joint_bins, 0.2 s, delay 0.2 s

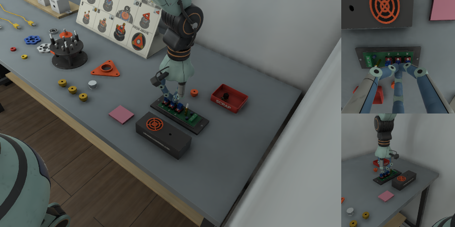R joints 11 39 103 1 34 -77, 494 -95 55, 1 0 -100, 42 91 0, 0, tips 0 -6 146, 6 4 146, -5 4 148. Torso joints 321. Base. Camera 65 -444 565, 53 44 -73, 69 -72 7

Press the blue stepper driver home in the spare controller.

128 119 131 128 134 128 27 128 105 135 149 140 136 106 140 136 128 128 128 128
